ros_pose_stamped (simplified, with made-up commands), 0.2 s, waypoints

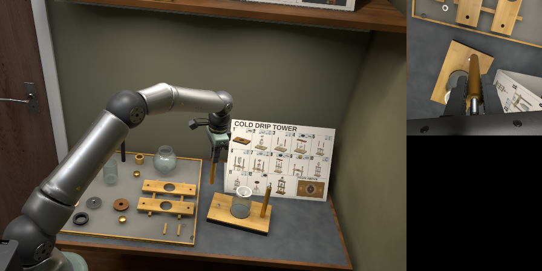R 527 -437 1040, 0 0 -100, 96 30 0, 17. Base. Camera -553 -370 1910, 81 -2 -59, 4 -100 8
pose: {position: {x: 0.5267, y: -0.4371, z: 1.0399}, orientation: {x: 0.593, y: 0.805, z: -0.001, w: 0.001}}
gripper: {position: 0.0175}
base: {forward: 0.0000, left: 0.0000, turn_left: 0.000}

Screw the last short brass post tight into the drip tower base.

pose: {position: {x: 0.5213, y: -0.4645, z: 1.0144}, orientation: {x: 0.560, y: 0.828, z: 0.000, w: 0.000}}
gripper: {position: 0.0004}
base: {forward: 0.0000, left: -0.0001, turn_left: 0.000}
